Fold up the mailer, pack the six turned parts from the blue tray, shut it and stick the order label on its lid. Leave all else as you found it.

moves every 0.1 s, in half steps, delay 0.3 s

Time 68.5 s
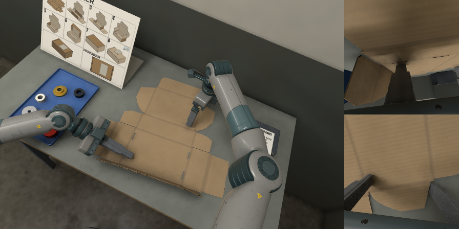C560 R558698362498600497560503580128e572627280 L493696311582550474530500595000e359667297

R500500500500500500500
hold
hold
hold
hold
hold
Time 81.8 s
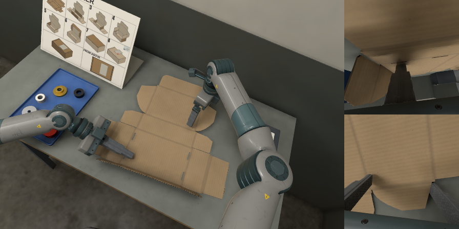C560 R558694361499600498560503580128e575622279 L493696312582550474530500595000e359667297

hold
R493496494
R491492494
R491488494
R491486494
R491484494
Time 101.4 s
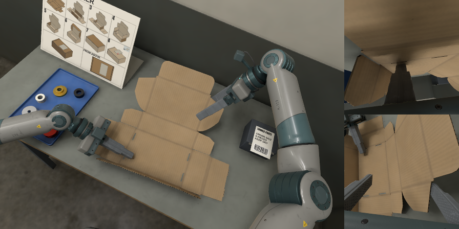C560 R555659346449586493553538576128e590615267 L493696312582550474530500595000e359667297

R490476458497486495500
R489478456497484495500
R487480455497484495500e514478487
R486482457499482496500 Le506502501
R488486458501484494500
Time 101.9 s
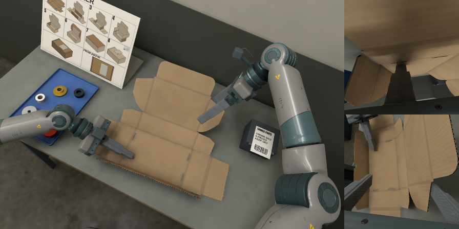C560 R553653339453587487548538579128e593612265 L493696312582550474530500595000e359667297

R490488456504486493500
R495494453506486493500
R498498452506486493500
R498500452506488493500
R498500452506488491500
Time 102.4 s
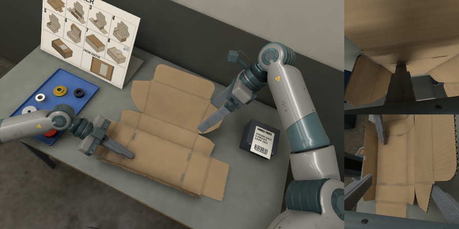C560 R551650330458589483541535584128e597608260 L493696312582550474530500595000e359667297

R495502455508490492500
R494504457512490493495
R491508461514492493500
R489510462517492492497
R487510464517494492500
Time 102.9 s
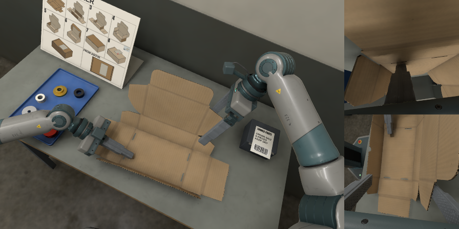C560 R551650321465592485535528589128e602608253 L493696312582550474530500595000e359667297

R486510466515494491500
R488506474510494494500
R492504483505496497500
hold
hold
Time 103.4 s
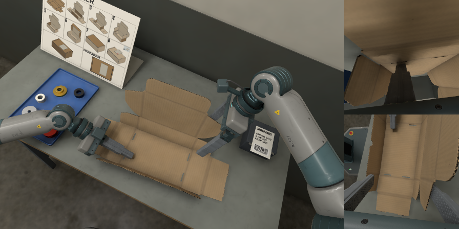C560 R549652314471595495532515593121e607609245 L493696312582550474530500595000e359667297

hold
R498500500
R498500500500500500487
R496504493504500499500
R494508484509500498471
R490514473513500497500
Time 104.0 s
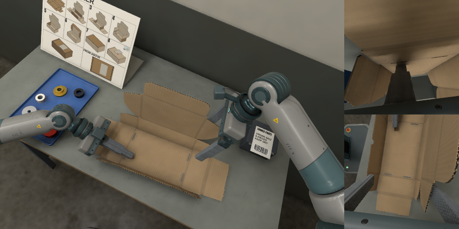C560 R548652313472596496531513594121e607609244 L493696312582550474530500595000e359667297

R487518462516500496480
R485522455516500496500
R484524450514500495497
R483526446
R481526444
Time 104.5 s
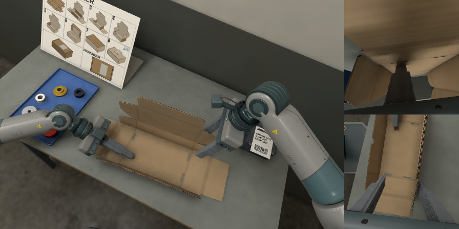C560 R547654308474596503532506595067e611610237 L493696312582550474530500595000e359667297

R481528444e514504462
R481530446
R482532448
R481534452
R483536454
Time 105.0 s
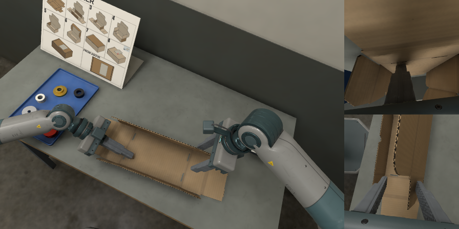C560 R544659298476597508532500595064e614612228 L493696312582550474530500595000e359667297

R482538456
R484540459
R485542461
R488538466
R490532473
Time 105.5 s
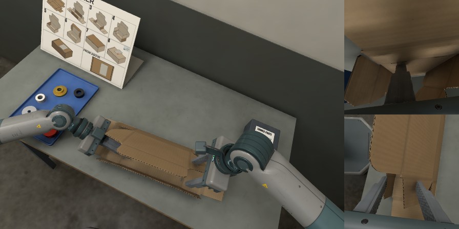C560 R541666289475597508532500595064e616614223 L493696312582550474530500595000e359666297

R492522482
hold
hold
R499502498
hold
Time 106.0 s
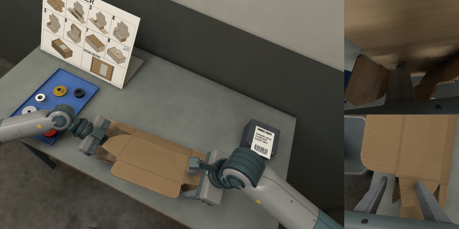C560 R539673283475597508532500595064e617616220 L493696312582550474530500595000e359666297

hold
hold
hold
R500500500500500500500
hold
